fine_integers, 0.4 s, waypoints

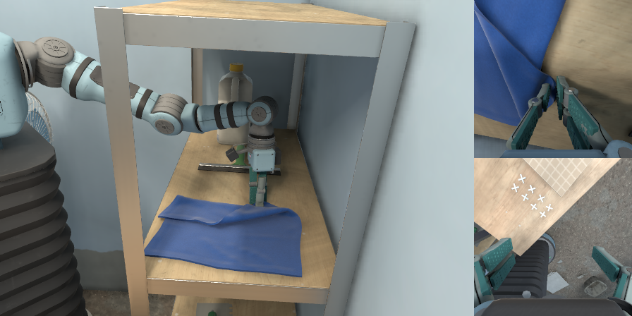R 552 -214 245, 0 0 -100, 0 -100 0, 120. L 442 522 170, 6 -2 -100, -82 56 -6, 12. Camera 944 -50 647, -65 63 -43, 68 73 4
55197,-21370,24499,-31408,-5,11,11994,44241,52249,16988,-14467,27369,-757,1188

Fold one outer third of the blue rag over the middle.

55258,-21199,24522,-31421,-8,15,11999,44708,52074,16329,-14470,27370,-757,684
